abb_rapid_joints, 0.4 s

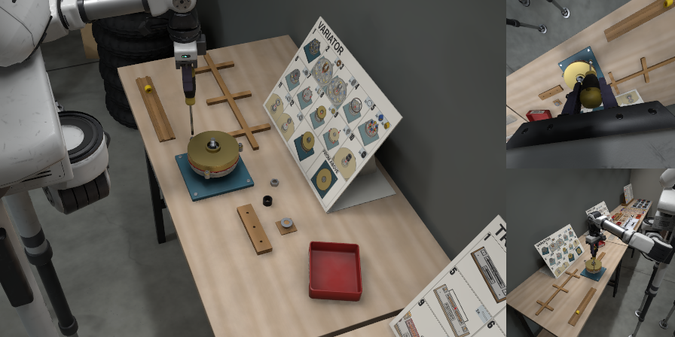R joints -105 104 72 117 69 99 -2, 533 276 1096, 0 0 -100, 24 97 0, 31. Torso joints 669. Base. Camera 248 -831 1982, 26 64 -72, 93 -36 3
MoveAbsJ [-104.7,104.2,71.5,116.7,68.6,99.4,-2.1], vmax, fine, tool0;
g_MoveTo 30.9;
Set_torso [668.6];
Set_base [0.0,0.0,0.0];

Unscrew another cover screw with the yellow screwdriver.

MoveAbsJ [-103.9,103.8,71.7,116.0,69.2,99.8,52.6], vmax, fine, tool0;
g_MoveTo 0.3;
